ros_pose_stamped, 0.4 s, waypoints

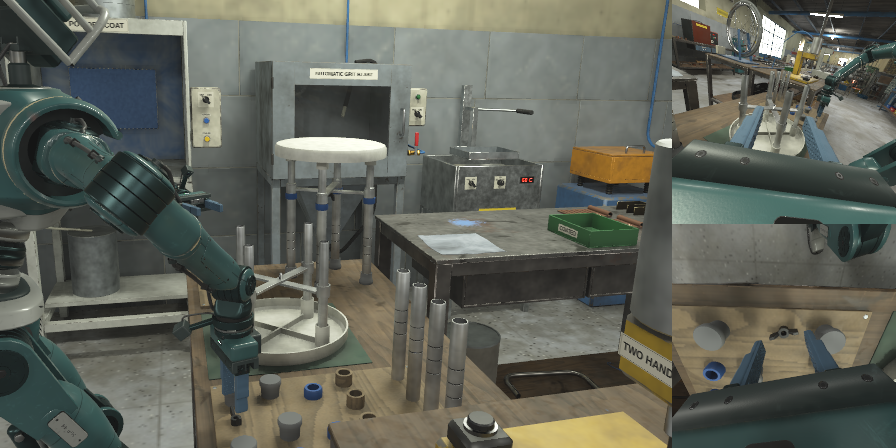R 246 -416 54, 0 0 -100, 11 99 0, 55. L 458 143 250, 12 -99 0, -99 -12 0, 56. Base. Camera -176 -1268 607, 58 78 -25, 81 -59 2
right_pose: {position: {x: 0.2461, y: -0.4158, z: 0.0544}, orientation: {x: -0.057, y: -0.998, z: -0.001, w: 0.002}}
right_gripper: {position: 0.0553}
left_pose: {position: {x: 0.4583, y: 0.1429, z: 0.2499}, orientation: {x: 0.528, y: -0.470, z: 0.530, w: 0.468}}
left_gripper: {position: 0.0556}
base: {forward: 0.0000, left: 0.0000, turn_left: 0.000}

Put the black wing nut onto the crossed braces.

right_pose: {position: {x: 0.2464, y: -0.4157, z: 0.0146}, orientation: {x: -0.057, y: -0.998, z: -0.001, w: 0.001}}
left_pose: {position: {x: 0.4584, y: 0.1429, z: 0.2500}, orientation: {x: 0.528, y: -0.470, z: 0.530, w: 0.468}}
